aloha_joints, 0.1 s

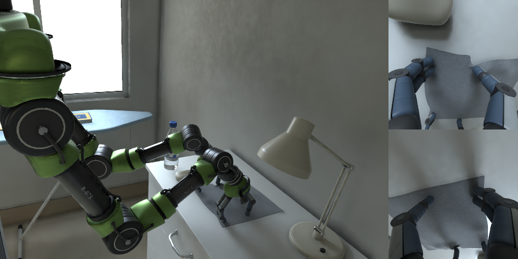R joints -8 20 98 -14 -75 -162, 649 -174 971, 8 -1 -100, -97 21 -8, 73, tips 0 -46 146, 12 44 146, -12 45 146. L joints -22 25 90 -17 -73 -159, 653 25 971, 9 0 -100, 100 1 9, 73, tips 0 46 146, 12 -44 147, -12 -44 147. Torso joints 661. Camera 90 -843 1633, 45 81 -39, 89 -45 8
[-0.389, 0.437, 1.567, -0.291, -1.268, -2.768, 0.58, 0.000, 0.046, 0.146, 0.012, -0.044, 0.147, -0.012, -0.044, 0.147, -0.135, 0.348, 1.706, -0.247, -1.308, -2.823, 0.58, 0.000, -0.046, 0.146, 0.012, 0.044, 0.146, -0.012, 0.045, 0.146, 0.661]

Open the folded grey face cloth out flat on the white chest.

[-0.399, 0.412, 1.597, -0.299, -1.277, -2.760, 0.60, 0.000, 0.046, 0.146, 0.012, -0.046, 0.147, -0.012, -0.048, 0.147, -0.132, 0.327, 1.726, -0.247, -1.307, -2.827, 0.60, 0.000, -0.046, 0.146, 0.012, 0.047, 0.147, -0.012, 0.046, 0.147, 0.660]
